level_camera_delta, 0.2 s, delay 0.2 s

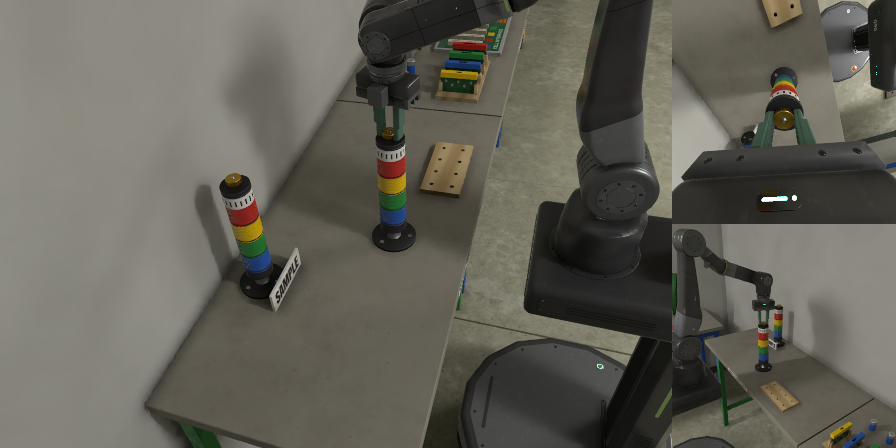R 41 622 908, 0 100 0, 81 0 -58, 27. Base. Camera 911, -7 69 72, 99 10 0

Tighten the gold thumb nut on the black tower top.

R500501499500588500473 B500500500
